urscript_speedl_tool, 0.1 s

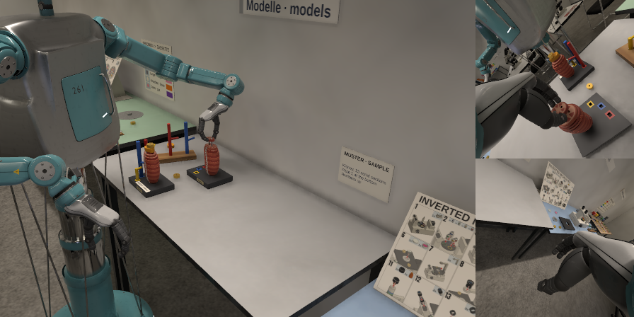R -301 574 777, 1 100 0, 97 -1 -24, 65, tips 15 7 125, 21 87 126, 4 87 125. L -108 564 1469, -1 100 -2, 81 2 59, 24, tips 15 -25 125, 21 -63 125, 5 -64 125. Base. Camera 750, 0 41 91, 100 0 0

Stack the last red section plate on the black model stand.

speedl(in_tool([0.000, 0.000, 0.000, 0.00, 0.00, 0.00]), a=5) # right
rq_move(81) # right
set_thumb([0.000, 0.000, 0.000]) # right
set_index([0.000, 0.000, 0.000]) # right
set_middle([0.000, 0.000, 0.000]) # right
speedl(in_tool([0.000, 0.000, 0.000, 0.00, 0.00, 0.00]), a=5) # left
rq_move(231) # left
set_thumb([0.000, 0.000, 0.000]) # left
set_index([0.000, 0.000, 0.000]) # left
set_middle([0.000, 0.000, 0.000]) # left
set_base([0.000, 0.000, 0.00])
